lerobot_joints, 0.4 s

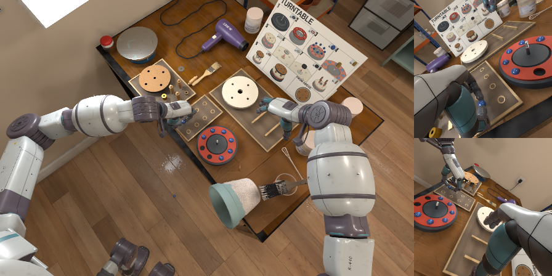R joints -50 137 88 72 117 -63 -44, 899 -215 903, 1 0 -100, 38 92 0, 119, tips 21 -14 151, 30 130 153, 6 130 154. L joints 95 46 -61 110 50 -71 36, 777 123 774, 0 0 -100, -92 38 0, 5, tips 24 -38 133, 27 -74 135, 9 -54 86. Torso joints 280. Base. Camera 481 -184 1695, 29 18 -94, 51 -86 -1
{"right_j1.pos": -49.8, "right_j2.pos": 136.8, "right_j3.pos": 87.9, "right_j4.pos": 72.5, "right_j5.pos": 117.1, "right_j6.pos": -63.1, "right_j7.pos": -44.2, "right_grip.pos": 100, "right_thumb_x.pos": 21.1, "right_thumb_y.pos": -14.0, "right_thumb_z.pos": 151.3, "right_index_x.pos": 29.9, "right_index_y.pos": 130.0, "right_index_z.pos": 153.3, "right_middle_x.pos": 6.1, "right_middle_y.pos": 130.4, "right_middle_z.pos": 154.1, "left_j1.pos": 94.8, "left_j2.pos": 45.7, "left_j3.pos": -61.1, "left_j4.pos": 110.1, "left_j5.pos": 50.4, "left_j6.pos": -71.2, "left_j7.pos": 35.8, "left_grip.pos": 5, "left_thumb_x.pos": 24.0, "left_thumb_y.pos": -38.2, "left_thumb_z.pos": 133.2, "left_index_x.pos": 26.7, "left_index_y.pos": -73.6, "left_index_z.pos": 135.1, "left_middle_x.pos": 8.6, "left_middle_y.pos": -54.5, "left_middle_z.pos": 85.8, "t1.pos": 280.2, "forward.pos": 0.0, "left.pos": 0.0, "turn_left.pos": 0.0}

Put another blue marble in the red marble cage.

{"right_j1.pos": -49.8, "right_j2.pos": 136.7, "right_j3.pos": 87.9, "right_j4.pos": 72.5, "right_j5.pos": 117.2, "right_j6.pos": -63.1, "right_j7.pos": -44.2, "right_grip.pos": 100, "right_thumb_x.pos": 21.9, "right_thumb_y.pos": -14.0, "right_thumb_z.pos": 151.5, "right_index_x.pos": 29.9, "right_index_y.pos": 130.2, "right_index_z.pos": 153.8, "right_middle_x.pos": 6.0, "right_middle_y.pos": 130.2, "right_middle_z.pos": 154.1, "left_j1.pos": 96.2, "left_j2.pos": 41.9, "left_j3.pos": -62.6, "left_j4.pos": 108.1, "left_j5.pos": 48.8, "left_j6.pos": -72.2, "left_j7.pos": 37.4, "left_grip.pos": 2, "left_thumb_x.pos": 24.1, "left_thumb_y.pos": -40.1, "left_thumb_z.pos": 132.6, "left_index_x.pos": 26.8, "left_index_y.pos": -71.9, "left_index_z.pos": 134.5, "left_middle_x.pos": 8.5, "left_middle_y.pos": -54.5, "left_middle_z.pos": 86.5, "t1.pos": 280.1, "forward.pos": 0.0, "left.pos": 0.1, "turn_left.pos": 0.0}
